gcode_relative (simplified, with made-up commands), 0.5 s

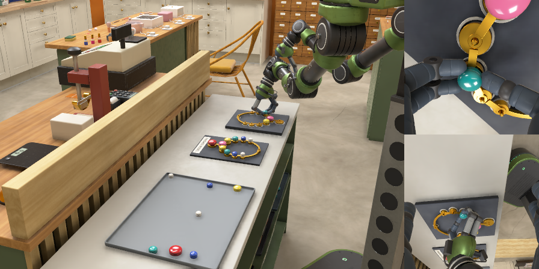R 700 -231 992, -14 22 -97, -84 -54 0, 126, tips 0 -75 146, 12 74 147, -12 74 147. L 633 -59 844, -2 -9 -100, 23 97 -9, 14, tips 0 16 129, 12 -14 130, -12 -16 130. Base. Camera -712 1380 1608, 72 -57 -41, -62 -79 0

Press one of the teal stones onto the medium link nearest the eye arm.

T2 G91 G1 X0.0 Y0.0 Z0.0 A0.0 B0.0 C0.0 S19.9
T2 M100 (thumb) 0.0 8.8 1.9
T2 M100 (index) 0.0 -7.2 1.3
T2 M100 (middle) 0.0 -9.1 1.9
